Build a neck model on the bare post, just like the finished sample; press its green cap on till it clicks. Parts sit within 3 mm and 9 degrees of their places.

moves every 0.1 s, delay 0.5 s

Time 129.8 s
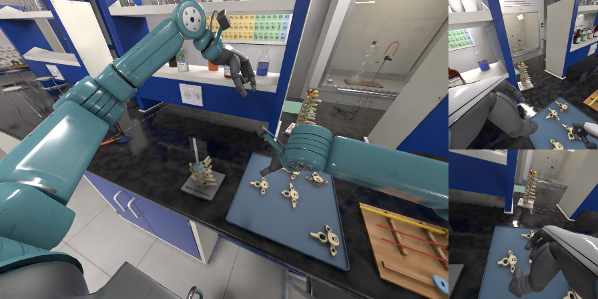C540 R544588331464590525582517555028t516517607i516576607m506544574e603546263 L526537366545584472446500416029t515484624i515422625m507456574e437532329 E523540

R561504471497525498500e521501470 L531557496500485498500
R560508467497525498500e520502467 L519564497500486497500
R557510465498525498500e518503466 L510568498500487497500
R554511463498525498500e516503465 L507568497500488498500
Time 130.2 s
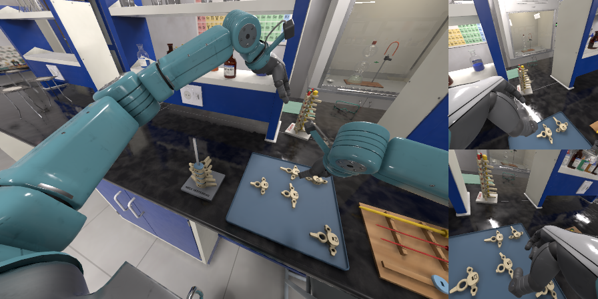C540 R572587323473591532596520522028t516517607i516576607m506544574e615545251 L555543364553582480464500407029t515484624i515422625m507456574e457532328 E523540

R553511462498525497500e513504467 L506569497500488498500
R554510462498524496500e511502467 L505567499500488498500
R553512462498524496500e509502468 L504567500500488498500
R552512461498524496500 L504564500500489498500
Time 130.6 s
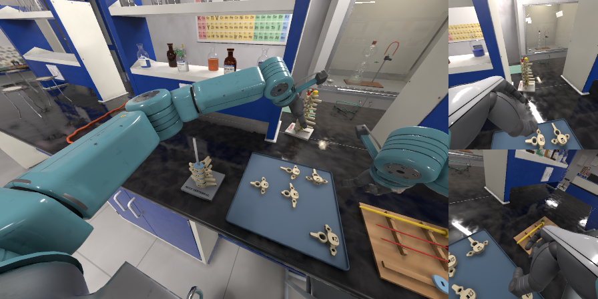C540 R599589310488592536597519485028t516517607i516576607m506544574e623546237 L567568362559580491484501401029t515484624i515422625m507456574e464544327 E523540

R552513462499524495500 L504552499500492498500
R554513463499524494500 L502539499500495499500
R555512463499524494500 L500524500
R555510462498524494500 L499514501
